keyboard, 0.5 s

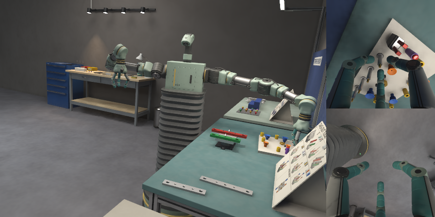R -287 243 1667, 0 100 0, -97 0 23, 63, tips 0 -39 147, 34 20 147, -34 20 147. L 812 451 1283, 0 100 1, -76 1 -65, 34, tips 0 25 147, 22 -12 146, -22 -12 146. Base. Camera 513, 2 23 97, 100 -7 0

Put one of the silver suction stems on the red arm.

R> x1 L> f1 x4 thumb 0 -5 0 index -3 1 0 middle 3 1 0
